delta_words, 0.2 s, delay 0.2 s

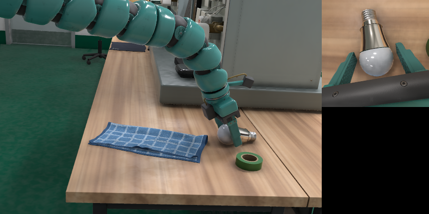R 211 395 926, 40 90 16, 32 3 -95, 74. Camera 421, 2 34 94, 100 -7 0

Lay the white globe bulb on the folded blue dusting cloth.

R left 1 close 12
